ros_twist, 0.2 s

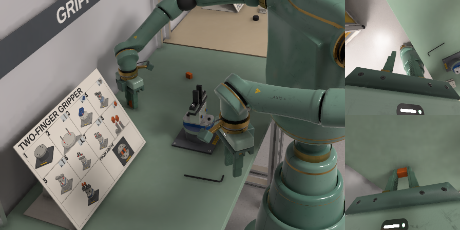R 515 -410 866, 0 -1 -100, -35 94 -1, 24. L 440 290 1094, 1 0 -100, 1 -100 0, 34. Base. Camera 855 1140 1923, -25 -78 -58, -94 34 -6

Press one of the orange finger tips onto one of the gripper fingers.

right_twist: {linear: {x: 0.000, y: 0.000, z: 0.000}, angular: {x: 0.00, y: 0.00, z: 0.00}}
right_gripper: {position: 0.000}
left_twist: {linear: {x: 0.000, y: 0.000, z: 0.000}, angular: {x: 0.00, y: 0.00, z: 0.00}}
left_gripper: {position: 0.034}
cmd_vel: {linear: {x: 0.000, y: 0.000}, angular: {z: 0.00}}
